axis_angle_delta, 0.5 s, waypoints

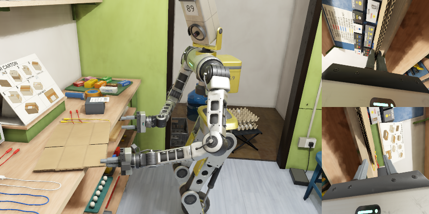R 464 -41 30, 100 1 0, 0 0 100, 44. L 547 314 15, 100 0 -1, -1 1 -100, 7. Base. Camera 430 1300 675, -12 -92 -38, -99 12 1

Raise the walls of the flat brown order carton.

right position: 1.2 0.0 0.1; rotation: 0.99 0.03 0.14 0.1
left position: -2.4 -0.1 0.1; rotation: -0.52 -0.79 -0.32 0.4; gripper: 0.0
base: 0.0 0.0 0.0
